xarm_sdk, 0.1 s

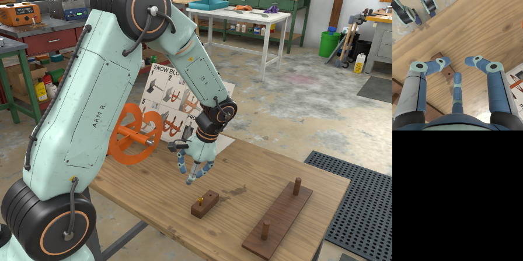R 385 64 121, -10 28 -96, 81 58 8, 33, tips 0 -25 146, 21 13 146, -21 12 146. Base. Camera -154 -451 694, 64 59 -49, 68 -73 2
arm.set_servo_cartesian([384.9, 64.2, 121.1, 174.9, -16.4, 127.2])
arm.set_gripper_position(200)
arm.move_thumb(0.0, -24.7, 146.3)
arm.move_index(21.3, 12.6, 146.4)
arm.move_middle(-21.3, 12.1, 146.2)
base.move(0.0, 0.0, 0.0)

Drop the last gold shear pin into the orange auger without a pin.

arm.set_servo_cartesian([382.8, 42.6, 117.7, 177.7, -7.6, 129.1])
arm.set_gripper_position(201)
arm.move_thumb(0.0, -25.7, 146.3)
arm.move_index(21.6, 12.4, 146.0)
arm.move_middle(-21.6, 12.3, 146.3)
base.move(0.0, -0.2, 0.0)
